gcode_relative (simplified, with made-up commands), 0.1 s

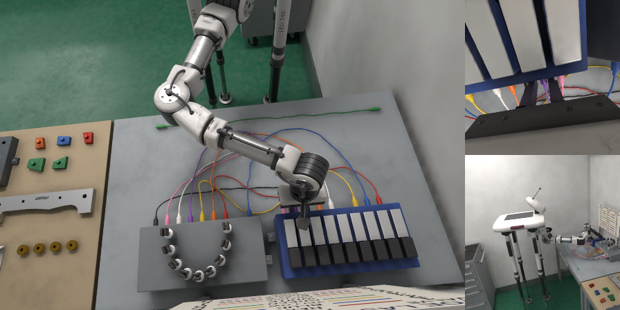R 774 222 56, 13 3 -99, 19 -98 0, 22. Base. Camera 945 106 824, -38 -10 -92, -10 99 -6

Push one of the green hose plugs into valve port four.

G91 G1 X-14.1 Y4.9 Z12.8 A0.0 B0.0 C2.1 S21.6
